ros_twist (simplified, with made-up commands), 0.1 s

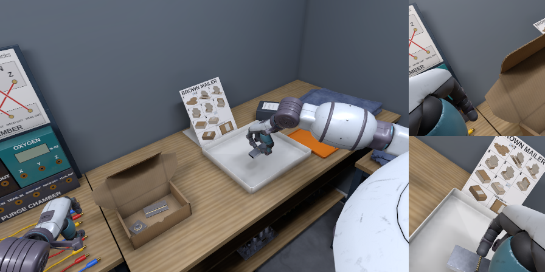R 761 -427 113, -1 -1 -100, 100 -4 -1, 13, tips 24 35 134, 27 81 136, 8 56 79. L 800 278 185, 37 -25 -89, -87 24 -43, 30, tips 21 -23 153, 22 -93 154, 9 -54 93. Base. Camera 151 202 808, 70 -42 -57, -57 -82 -9

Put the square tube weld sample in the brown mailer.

right_twist: {linear: {x: 0.019, y: 0.233, z: 0.002}, angular: {x: 0.00, y: 0.00, z: 0.00}}
right_gripper: {position: 0.000}
right_thumb: {thumb_x: 0.000, thumb_y: 0.000, thumb_z: 0.000}
right_index: {index_x: 0.000, index_y: 0.000, index_z: 0.000}
right_middle: {middle_x: 0.000, middle_y: 0.000, middle_z: 0.000}
left_twist: {linear: {x: 0.000, y: 0.000, z: 0.000}, angular: {x: 0.00, y: 0.00, z: 0.00}}
left_gripper: {position: 0.030}
left_thumb: {thumb_x: 0.000, thumb_y: 0.000, thumb_z: 0.000}
left_index: {index_x: 0.000, index_y: 0.000, index_z: 0.000}
left_middle: {middle_x: 0.000, middle_y: 0.000, middle_z: 0.000}
cmd_vel: {linear: {x: 0.000, y: 0.000}, angular: {z: 0.00}}
